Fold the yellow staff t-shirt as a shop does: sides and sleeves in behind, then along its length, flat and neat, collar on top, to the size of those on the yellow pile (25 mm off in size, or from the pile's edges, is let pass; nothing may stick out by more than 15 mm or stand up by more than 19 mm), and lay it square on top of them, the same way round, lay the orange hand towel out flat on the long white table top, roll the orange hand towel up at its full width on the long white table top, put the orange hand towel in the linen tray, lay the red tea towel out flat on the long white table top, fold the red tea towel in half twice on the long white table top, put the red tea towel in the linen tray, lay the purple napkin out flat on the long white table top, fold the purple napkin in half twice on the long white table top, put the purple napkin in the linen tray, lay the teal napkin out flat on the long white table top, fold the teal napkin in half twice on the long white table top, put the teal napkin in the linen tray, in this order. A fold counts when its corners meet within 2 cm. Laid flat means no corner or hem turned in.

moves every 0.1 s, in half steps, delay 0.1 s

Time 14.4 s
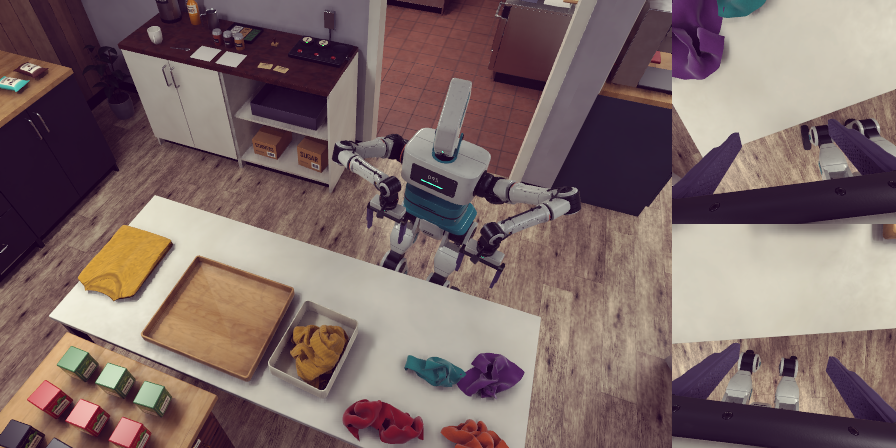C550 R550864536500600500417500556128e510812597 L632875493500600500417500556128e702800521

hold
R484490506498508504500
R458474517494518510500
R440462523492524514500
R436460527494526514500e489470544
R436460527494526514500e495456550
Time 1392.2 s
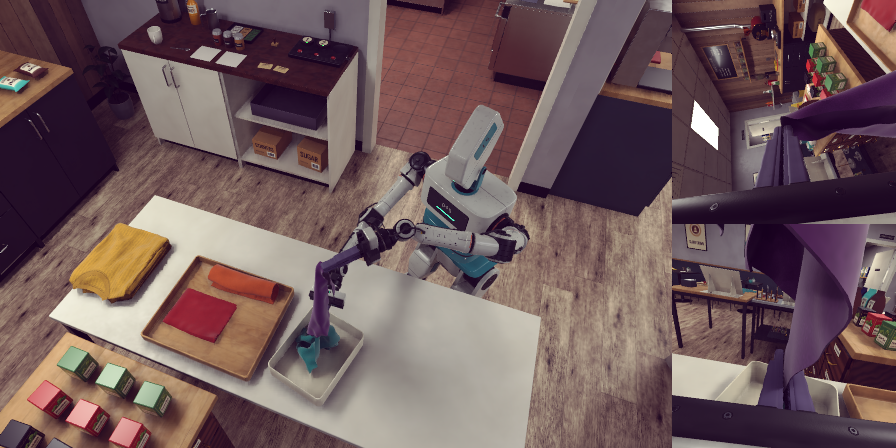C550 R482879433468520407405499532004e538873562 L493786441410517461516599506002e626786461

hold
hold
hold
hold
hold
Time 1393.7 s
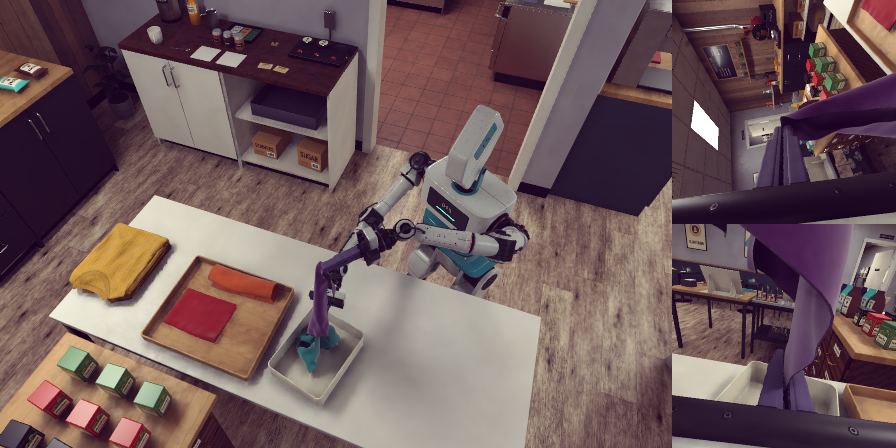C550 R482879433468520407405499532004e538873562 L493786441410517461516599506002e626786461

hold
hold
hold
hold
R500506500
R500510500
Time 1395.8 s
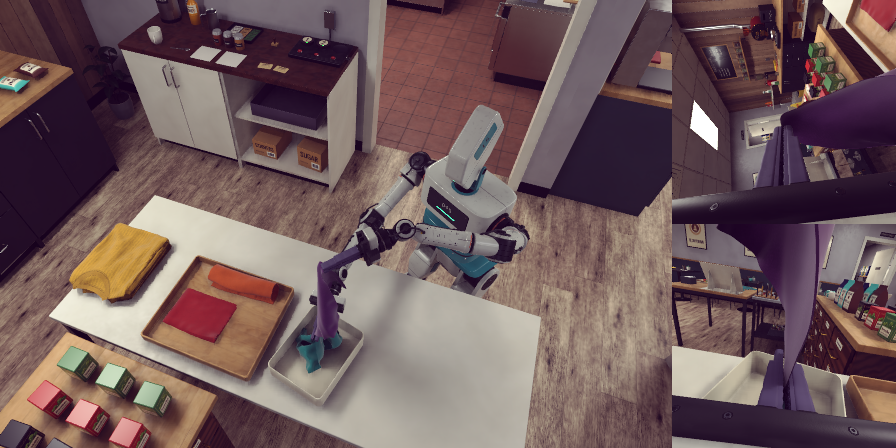C550 R482888433468520407405499532004e539874562 L493786441410517461516598506002e626786461

hold
hold
hold
hold
hold
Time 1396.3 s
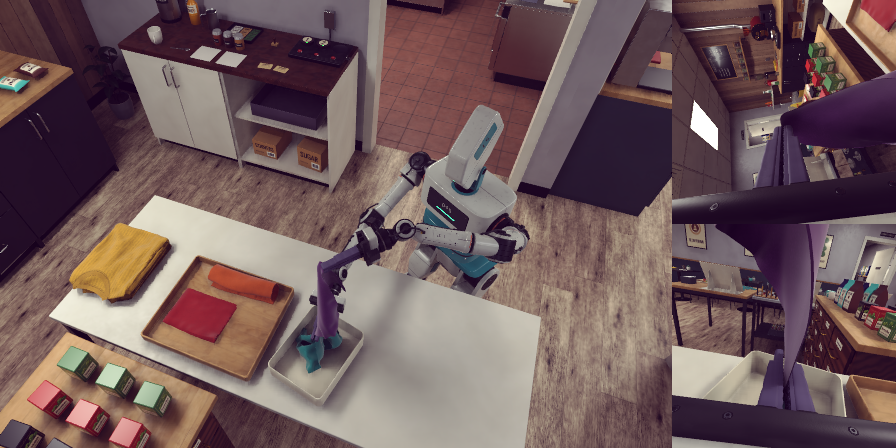C550 R482888433468520407405499532004e539874562 L493786441410517461516598506002e626786461

hold
hold
hold
hold
hold
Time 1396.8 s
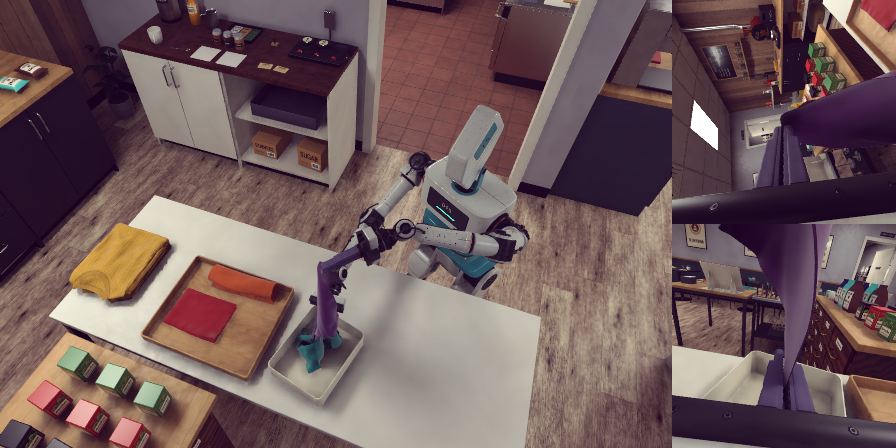C550 R482888433468520407405499532004e539874562 L493786441410517461516598506002e626786461

hold
hold
hold
hold
hold
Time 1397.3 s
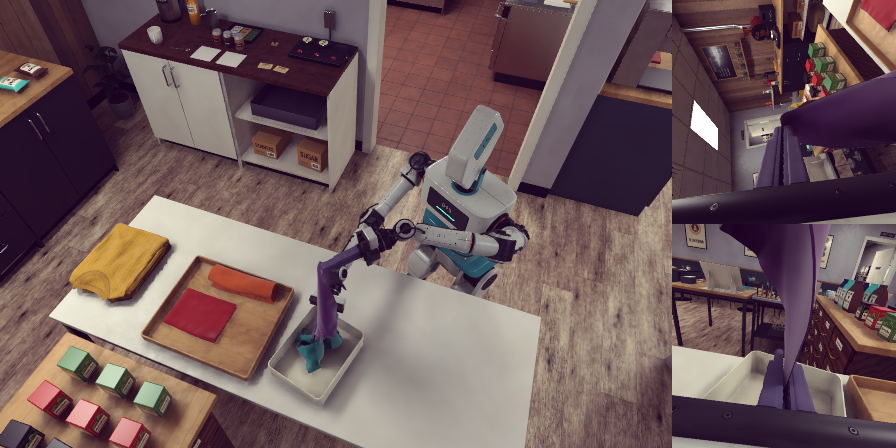C550 R482888433468520407405499532004e539874562 L493786441410517461516598506002e626786461

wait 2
L500510500
R502500500 L500524500
L498530498
R500496500 L498530500
L500530500
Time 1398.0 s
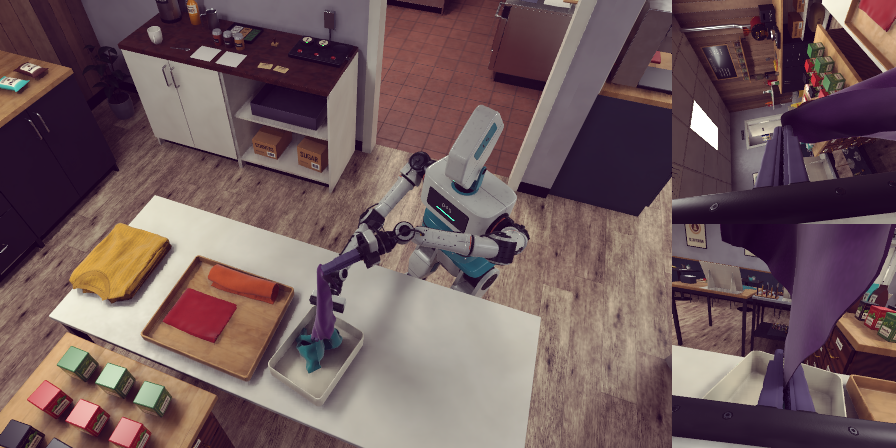C550 R482888433468521407405499532004e540875562 L493791441409517461516599506002e627788459

R500496500500500500522 L502530500e504504494
R500498502 L500518498e502500498
R502498506500500500540 Le502500500
R502502508500500500540
R504502510498500500540
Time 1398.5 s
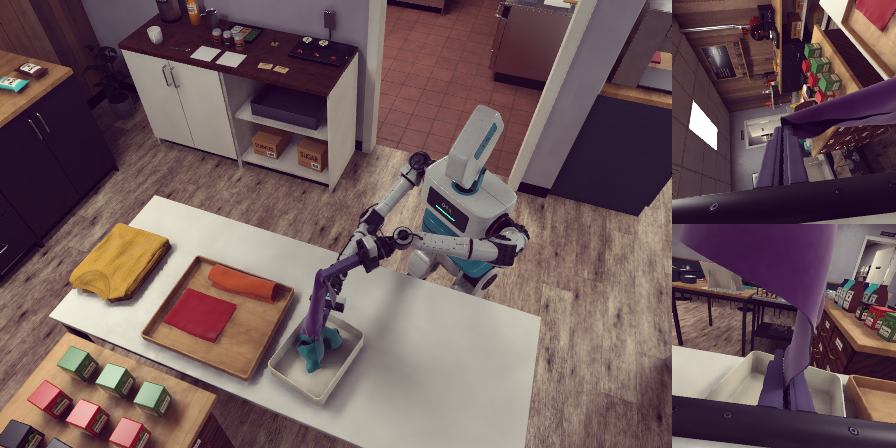C550 R482887434468521407405499532022e539876563 L493796441409517461516599507002e627788458

R506506516 L500490500
R510508524496500502510 L500482502
R512508528494500502500 L500478502
R510508528 L500478500
R508504516 L500486500
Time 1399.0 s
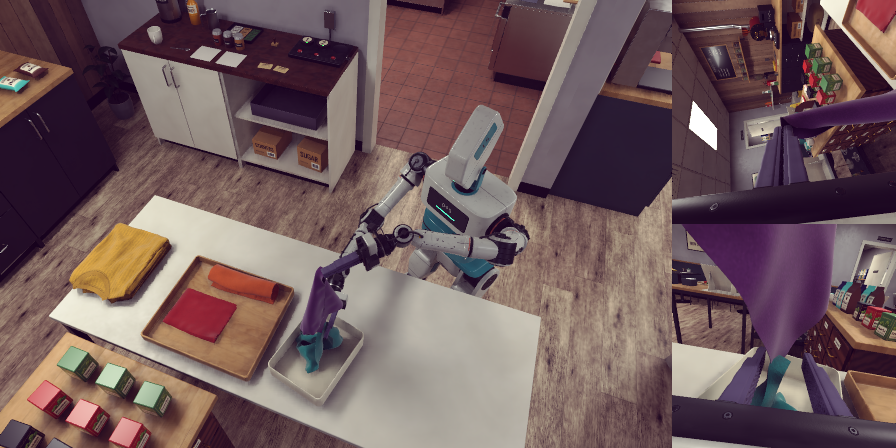C550 R485889439468518407405500533054e541884570 L493792441410517461516599506002e627787459

hold
hold
hold
hold
hold
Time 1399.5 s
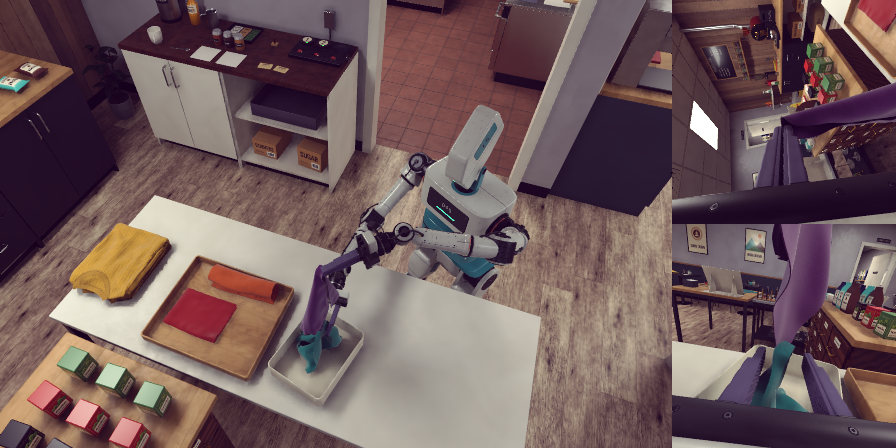C550 R485890441468518407405499532054e541884571 L493791441410517461516599506002e627787459

hold
hold
L500502498
hold
hold
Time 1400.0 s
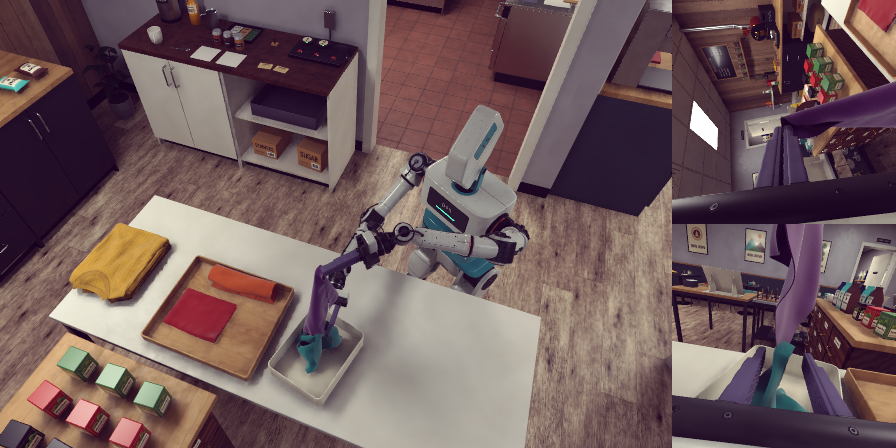C550 R485890441468518407405499532054e541884570 L493791441410517461516599506002e627787459

hold
hold
hold
hold
hold
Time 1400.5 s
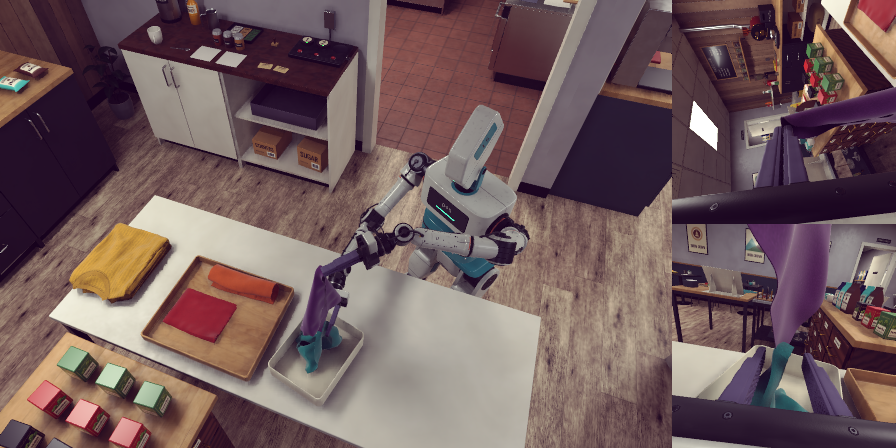C550 R485890441468518407405499532054e541884570 L493791441410517461516599506002e627787459

hold
hold
hold
hold
hold
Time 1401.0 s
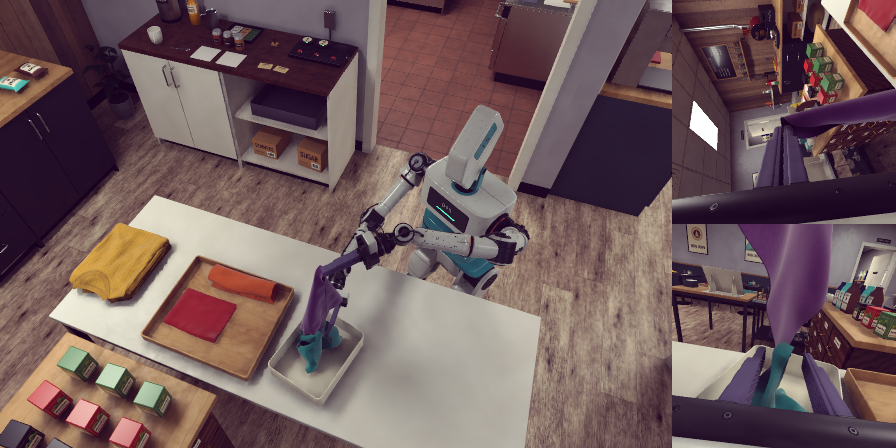C550 R485890441468518407405500532054e541884570 L493791441410517461516599506002e627787459

hold
hold
hold
hold
hold
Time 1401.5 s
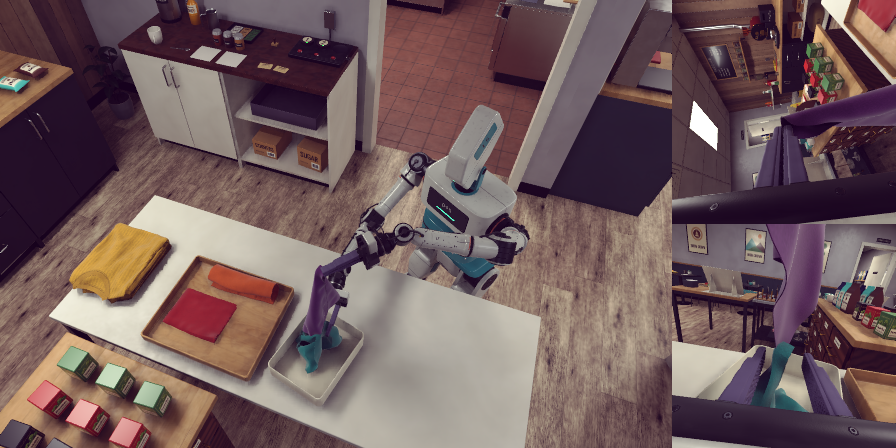C550 R485890441468518407405500532054e541884570 L493791441410517461516599506002e627787459

hold
hold
hold
hold
hold
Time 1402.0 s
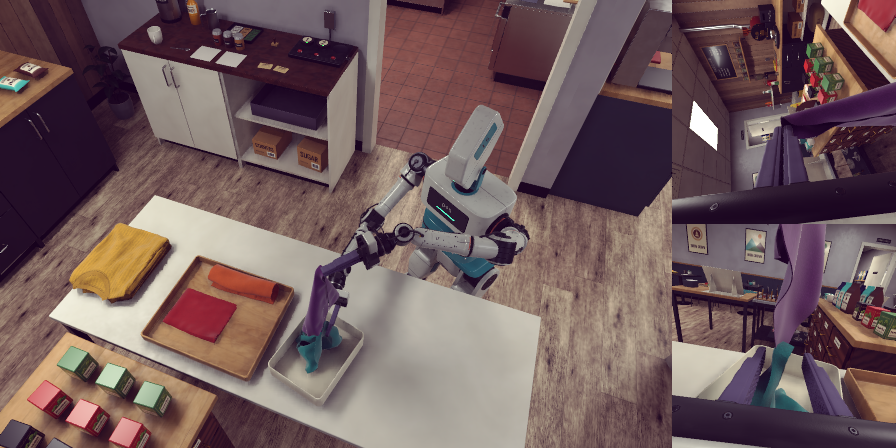C550 R485890441468518407405500532054e541884570 L493791441410517461516599506002e627787459

hold
hold
hold
hold
hold
